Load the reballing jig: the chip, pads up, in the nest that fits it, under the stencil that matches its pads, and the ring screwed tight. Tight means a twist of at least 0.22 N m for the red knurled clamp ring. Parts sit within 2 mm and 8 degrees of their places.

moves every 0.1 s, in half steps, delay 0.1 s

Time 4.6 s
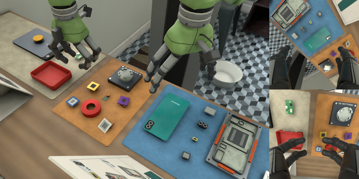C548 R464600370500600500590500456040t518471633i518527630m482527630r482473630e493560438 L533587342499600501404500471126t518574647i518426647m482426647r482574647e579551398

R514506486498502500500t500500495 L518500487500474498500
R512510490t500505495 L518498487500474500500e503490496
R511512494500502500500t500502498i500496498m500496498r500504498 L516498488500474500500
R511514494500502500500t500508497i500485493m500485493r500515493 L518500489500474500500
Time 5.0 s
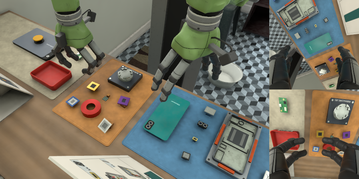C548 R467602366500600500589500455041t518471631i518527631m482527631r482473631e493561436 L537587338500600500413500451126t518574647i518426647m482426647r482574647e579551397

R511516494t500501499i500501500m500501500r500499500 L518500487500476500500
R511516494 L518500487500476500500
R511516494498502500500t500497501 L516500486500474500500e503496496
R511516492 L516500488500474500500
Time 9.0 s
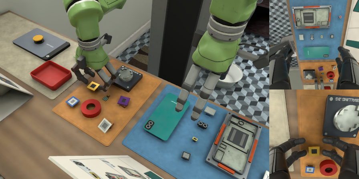C548 R476621369500600500588500452040t518472631i518528630m482528630r482472630e496570443 L544587332500600500440500420126t518574647i518426647m482426647r482574647e580551395

hold
hold
Rt500508500i500495500m500495500r500505500
hold
hold
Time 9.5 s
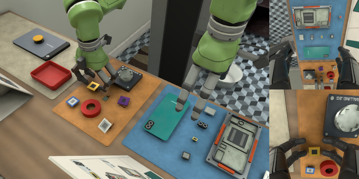C548 R476622369500600500588500452038t518473631i518527630m482527630r482473630e496570443 L544587332500600500440500420126t518574647i518426647m482426647r482574647e580551395

Rt500502500i500495500m500495500r500505500
hold
Rt500501500
Rt500498499
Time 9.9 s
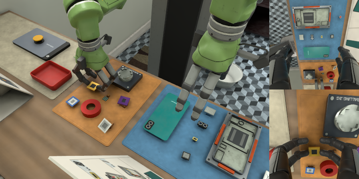C548 R476622369500600500588500452025t518480631i518520630m482521630r482479630e496570443 L544587332500600500440500420126t518574647i518426647m482426647r482574647e580551395

Rt500500498i500497498m500496498r500504498
Rt500500499i500497498
Rt500503499i500495498m500494498r500506498
Rt500502500
hold
Ri500499500
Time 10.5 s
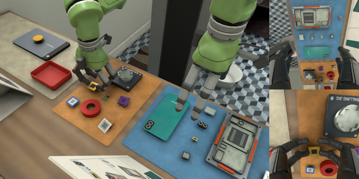C548 R476621369500600500588500452020t518481629i518516628m482520630r482480630e496570443 L544587332500600500440500420126t518574647i518426647m482426647r482574647e580551395

Rt500499502i500504503m500499501r500501501
hold
Ri500504502
hold
hold
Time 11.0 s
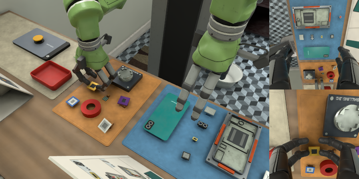C548 R476621369500600500588500452023t518480631i518519631m482520630r482480631e496570443 L544587332500600500440500420126t518574647i518426647m482426647r482574647e580551395

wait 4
Rt500502499i500498499m500498499r500502499
Rt500504498i500495498m500495498r500505498
Rt500504498i500494498m500494498r500506498
hold
Ri500498499
hold
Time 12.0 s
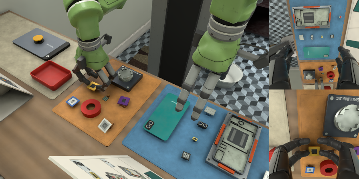C548 R476621369500600500588500452014t518484629i518514629m482520630r482480630e496570443 L544587332500600500440500420126t518574647i518426647m482426647r482574647e580551395

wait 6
R500500502
R500498502
R500496502
R502492502
R502488502t500498502i500504503m500497500r500503500
R502486502
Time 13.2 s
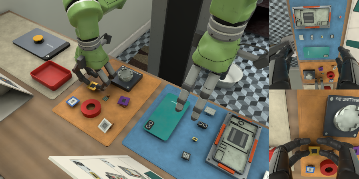C548 R475621369500600500588500452013t518484629i518513628m482520631r482480631e495570443 L544587332500600500440500420126t518574647i518426647m482426647r482574647e580551395

R500488502i500503502m500496500r500504500
R500490500m500496499r500504499
R500492500r500505499
Rm500495498r500505498
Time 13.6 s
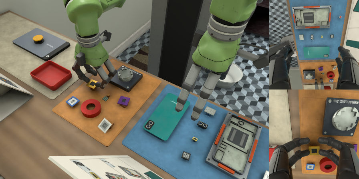C548 R476618369500600500588500452018t518483631i518517631m482520632r482480632e495569443 L544587332500600500440500420126t518574647i518426647m482426647r482574647e580551395

R502496502r500506498
Rr500506497
Rm500494497
Rr500507497
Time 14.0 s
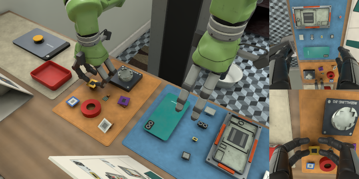C548 R476618369500600500588500452019t518482631i518517631m482520632r482480632e495569442 L544587332500600500440500420126t518574647i518426647m482426647r482574647e580551395

Rm500493497r500507496
R502494502m500493496r500508496
R502488502m500492496
R504482503r500508496
R508478503m500491496r500509495
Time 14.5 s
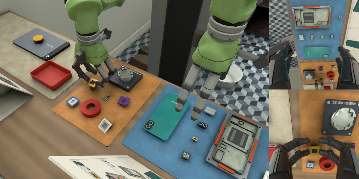C548 R476617369500600500588500452019t518482631i518517631m482520632r482480632e495568442 L544587332500600500440500420126t518574647i518426647m482426647r482574647e580551395

R519478509m500491495
R526484514m500490495
R532492515500502500500r500510495
R536498516500504500500m500490494r500510494
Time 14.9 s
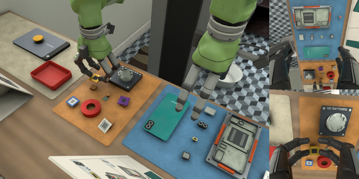C548 R479613370500600500588500452019t518482631i518517631m482520632r482480632e496567444 L544587332500600500440500420126t518574647i518426647m482426647r482574647e580551395

R538500516500506500500m500489494r500511494
R536500516500506500500
R536498514m500488494r500512494
R536500514500504500500r500512493
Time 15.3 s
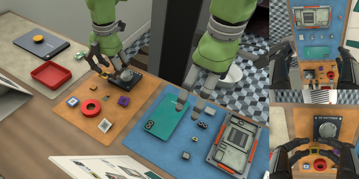C548 R486612373500600500586500449019t518482631i518517631m482520631r482480631e497568448 L544587332500600500440500420126t518574647i518426647m482426647r482574647e580551395

R536500516500504500500
R536500518500504498500m500487493r500513493
R536500516500504498500r500513493
R534500516500506500500m500486493r500514493
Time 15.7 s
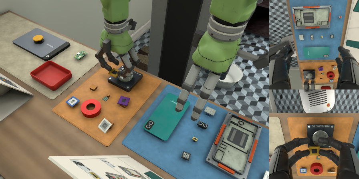C548 R494612376500600500585500447019t518482631i518517631m482520631r482480631e496568451 L544587332500600500440500420126t518574647i518426647m482426647r482574647e580551395

R528504515
R522508512m500485492r500514492
R515510508r500515492
R509510506
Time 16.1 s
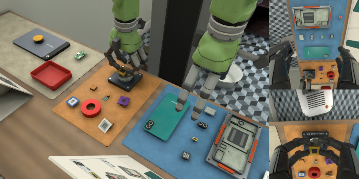C548 R499613378499600500583501444019t518482631i518517631m482520631r482480631e496569454 L544587332500600500440500420126t518574647i518426647m482426647r482574647e580551395

R506504503
Rm500484492r500516492
Rm500484491r500516491
R500500502m500483491r500517491
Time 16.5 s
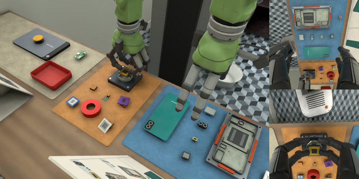C548 R501615379500600500583501444019t518482631i518517631m482520631r482480631e496569454 L544587332500600500440500420126t518574647i518426647m482426647r482574647e580551395

hold
Rm500482490
Rr500518491
Rr500518490
R502500502r500519490
R502502502m500481489
hold
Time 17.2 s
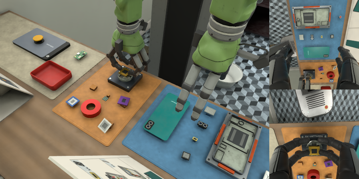C548 R501615379500600500583501444019t518482631i518517631m482520631r482480631e496569454 L544587332500600500440500420126t518574647i518426647m482426647r482574647e580551395

Rm500480489r500520489
hold
Rm500480488
Rm500479488r500521489
Rr500521488
Rm500479487
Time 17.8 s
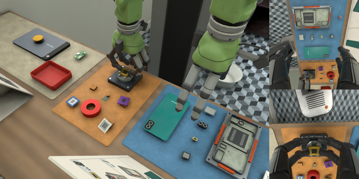C548 R501615379500600500583500444019t518482631i518517631m482520631r482480631e496569454 L544587332500600500440500420126t518574647i518426647m482426647r482574647e580551395

Rm500478487r500522488
Rr500522487
R499498504
Rm500477486r500523487
hold
Rr500523486
Rr500524486
Rm500476485
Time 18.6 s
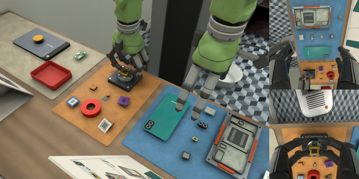C548 R501615379500600500583500444019t518482631i518517631m482520631r482480631e496569455 L544587332500600500440500420126t518574647i518426647m482426647r482574647e580551395

Rr500524485
hold
Rm500475484r500525485
Rr500525484
R502500500
Rm500474484
Rm500474483r500526483
hold
Rm500473483
Rm500473482
Rr500527482
hold
Rm500472482
Rm500472481r500528481
R500500500
hold
R500500502
R500502502
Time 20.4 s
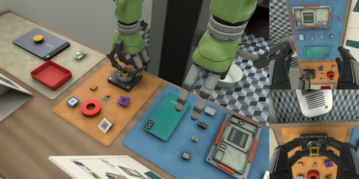C548 R501615379500600500583500444019t518482631i518517631m482520631r482480631e496569454 L544587332500600500440500420126t518574647i518426647m482426647r482574647e580551395

Rm500472480r500528480
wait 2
R500500502
R500502502
hold
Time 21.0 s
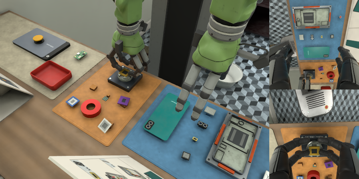C548 R501616379500600500583501444019t518482631i518517631m482520631r482480631e496570454 L544587332500600500440500420126t518574647i518426647m482426647r482574647e580551395

hold
R502500502
R502502502
hold
R500500500
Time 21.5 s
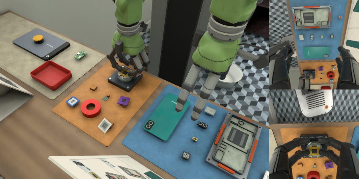C548 R501616379499600500583501444019t518482631i518517631m482520631r482480631e496570455 L544587332500600500440500420126t518574647i518426647m482426647r482574647e580551395

R500500500
hold
hold
R500502502
hold
hold
Rr500528480
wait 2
Rt500495500i500506500m500477482r500523482
Rr500522482
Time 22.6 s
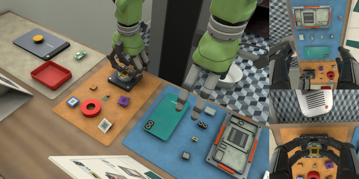C548 R501616379499600500583500444019t518482631i518517631m482520631r482480631e496570455 L544587332500600500440500420126t518574647i518426647m482426647r482574647e580551395

Rm500478483
Rm500479484r500521484
hold
Rm500479485r500520486
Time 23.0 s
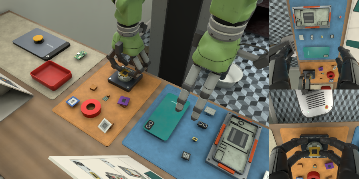C548 R501617379500600500583501444029t518478631i518523631m482520629r482480629e496570455 L544587332500600500440500420126t518574647i518426647m482426647r482574647e580551395

Rm500480486
Rr500519487
Rr500519488
Rm500481487r500518489
Rm500481488
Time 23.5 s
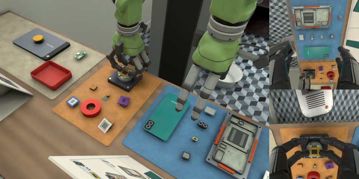C548 R501617379500600500583501444030t518477631i518523631m482520629r482480629e496570455 L544587332500600500440500420126t518574647i518426647m482426647r482574647e580551395

Rr500517490
R502498500m500482489
R502496500
R500494502m500483490r500516491
R500492502
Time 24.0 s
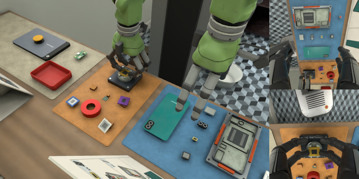C548 R501617379500600500583501444030t518477631i518523631m482520629r482480629e496570454 L544587332500600500440500420126t518574647i518426647m482426647r482574647e580551395

R500490502m500484491r500515492
R502488500
R500488500m500485492r500514493
R500490502
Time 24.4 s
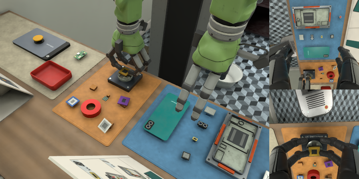C548 R501615379500600500583500444030t518477631i518523631m482520629r482480629e496569454 L544587332500600500440500420126t518574647i518426647m482426647r482574647e580551395

R500492502m500486493r500513494
R502492502
R502494502m500487494r500512495
hold
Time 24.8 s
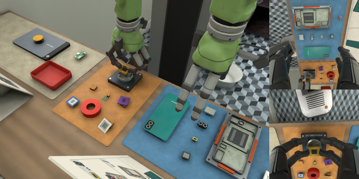C548 R501613379500600500583500444030t518477631i518523631m482520629r482480629e496569454 L544587332500600500440500420126t518574647i518426647m482426647r482574647e580551395

Rm500488494r500511495
Rm500489495r500511495
hold
Rm500490496r500510496
R502502502m500491497
Rm500492497r500509496
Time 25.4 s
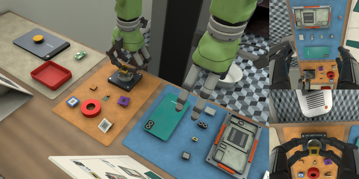C548 R501613379500600500583501444030t518477631i518523631m482519629r482479630e496569454 L544587332500600500440500420126t518574647i518426647m482426647r482574647e580551395

R500504502
R500506500m500493497r500508496
R500508500
R502506502m500494497r500507497
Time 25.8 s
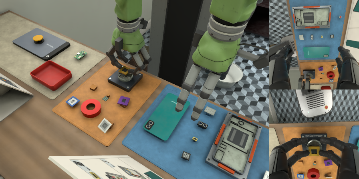C548 R501614379500600500583501444030t518477631i518523631m482520630r482480630e496569454 L544587332500600500440500420126t518574647i518426647m482426647r482574647e580551395

R502506502m500495498
R502504502r500506497
R500504502m500496498
Rr500505498
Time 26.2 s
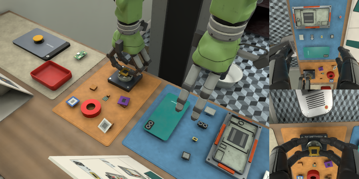C548 R501615379500600500583501444030t518477631i518523631m482520630r482480630e496570454 L544587332500600500440500420126t518574647i518426647m482426647r482574647e580551395

Rm500497498r500504498
hold
Rm500498499r500503499
Rr500502499
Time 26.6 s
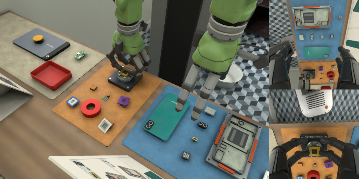C548 R501616379500600500583500444030t518477631i518523631m482520630r482480629e496570454 L544587332500600500440500420126t518574647i518426647m482426647r482574647e580551395

Rm500499499
Rr500501500
Rt500502499i500499499m500499500
R502496502t500504498i500495498m500497499r500503499
Rt500506497i500492496m500493498r500507497
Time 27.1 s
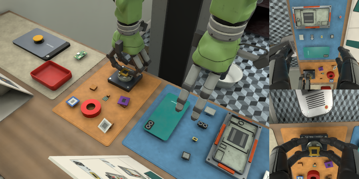C548 R501616379500600500583500444028t518478631i518522630m482520629r482480630e496570454 L544587332500600500440500420126t518574647i518426647m482426647r482574647e580551395

Rt500507497i500490496m500490496r500510496
hold
hold
Rt500496503i500506504m500499501r500501501
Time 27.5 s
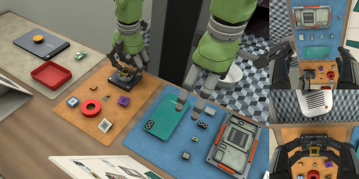C548 R501615379500600500583501444012t518485627i518513626m482520630r482480630e496570454 L544587332500600500440500420126t518574647i518426647m482426647r482574647e580551395

hold
hold
Rm500498500
hold
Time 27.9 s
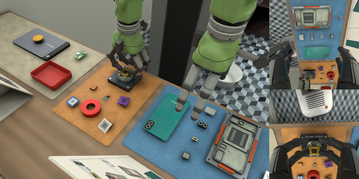C548 R501615379500600500583500444022t518481630i518519630m482520631r482480631e496570454 L544587332500600500440500420126t518574647i518426647m482426647r482574647e580551395

hold
Rr500502499
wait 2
R500500502
Rm500498499
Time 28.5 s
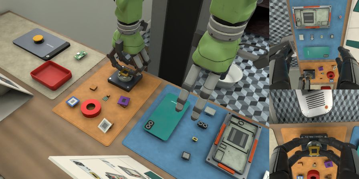C548 R501615379500600500583501444022t518481630i518519631m482520631r482480631e496570454 L544587332500600500440500420126t518574647i518426647m482426647r482574647e580551395

Rr500503499
hold
Rm500497499r500503498
R500500502
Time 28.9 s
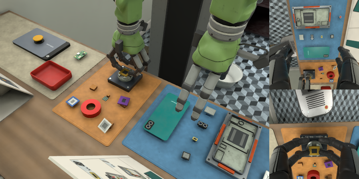C548 R501615379500600500583500444022t518481630i518519631m482520631r482480631e496570454 L544587332500600500440500420126t518574647i518426647m482426647r482574647e580551395

R500502500
Rm500497498
R502500502
R502500502
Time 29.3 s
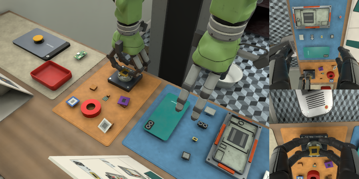C548 R501616379500600500583500444022t518481630i518519631m482520631r482480631e496570454 L544587332500600500440500420126t518574647i518426647m482426647r482574647e580551395

Rm500496498r500504499
hold
R500502502
Rr500504498
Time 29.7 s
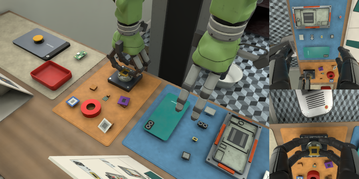C548 R501616379500600500583500444022t518481630i518519631m482520631r482480631e496570454 L544587332500600500440500420126t518574647i518426647m482426647r482574647e580551395

hold
Rr500505498
R502500502
hold
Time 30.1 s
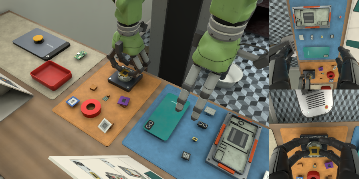C548 R501616379500600500583501444022t518481630i518519631m482520631r482480631e496570454 L544587332500600500440500420126t518574647i518426647m482426647r482574647e580551395

Rm500495498
R500500502
R500502502
hold
Rr500505498
R500500502
Rr500506497
Rm500494498
hold
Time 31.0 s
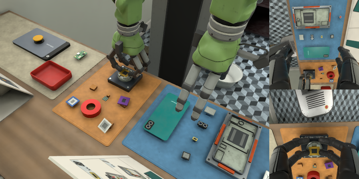C548 R501616379500600500583500444022t518481630i518519631m482520631r482480631e496570455 L544587332500600500440500420126t518574647i518426647m482426647r482574647e580551395

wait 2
Rt500495500i500505500m500499498r500501498
Rt500492500i500508500m500503498r500497498
Rm500505498r500495498
Rm500506499r500494499
Rm500505501r500495501
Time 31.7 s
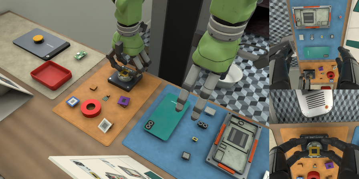C548 R501617379500600500583501444037t518474630i518526631m482523629r482477629e496570455 L544587332500600500440500420126t518574647i518426647m482426647r482574647e580551395

Rm500503502r500497502
hold
Rr500499501
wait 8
R502496502
R502494502
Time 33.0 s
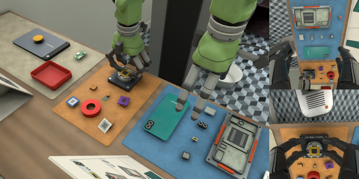C548 R501616379500600500583501444038t518473630i518527631m482527631r482473631e496570455 L544587332500600500440500420126t518574647i518426647m482426647r482574647e580551395

R502492500
R500492500
R500490500
R500488502
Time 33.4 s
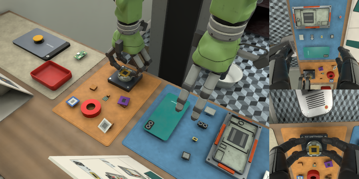C548 R501615379500600500583501444038t518473630i518527631m482527631r482473631e496570454 L544587332500600500440500420126t518574647i518426647m482426647r482574647e580551395

R500488502
R500490502
R500492502
R502494502
